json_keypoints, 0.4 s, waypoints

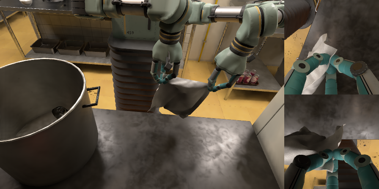R 474 125 303, 0 0 -100, -50 -87 0, 1, tips 0 -6 147, 7 6 147, -8 7 147. L 476 304 287, -1 -18 -98, 51 84 -16, 0, tips 0 4 148, 8 -6 148, -5 -4 149. Camera 960 82 693, -72 -4 -70, -9 100 3
{"right": {"points": [474.3, 125.5, 423.2, 479.4, 134.2, 303.1, 468.8, 115.8, 303.2], "thumb": [0.0, -6.1, 147.3], "index": [7.5, 5.7, 147.0], "middle": [-7.6, 6.8, 146.9]}, "left": {"points": [477.6, 326.2, 404.7, 481.5, 312.9, 285.1, 471.2, 296.1, 288.3], "thumb": [0.0, 4.2, 147.7], "index": [8.4, -5.9, 148.2], "middle": [-4.9, -3.9, 149.0]}}

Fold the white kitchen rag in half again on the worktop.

{"right": {"points": [474.2, 125.7, 423.2, 489.9, 153.0, 303.1, 458.2, 97.5, 303.3], "thumb": [0.0, 25.6, 123.8], "index": [-28.0, -16.5, 112.4], "middle": [27.5, -16.2, 113.0]}, "left": {"points": [475.8, 326.0, 416.1, 493.7, 340.1, 292.7, 457.3, 277.4, 301.9], "thumb": [0.0, -28.7, 122.8], "index": [-30.7, 17.8, 109.9], "middle": [35.2, 20.3, 107.5]}}
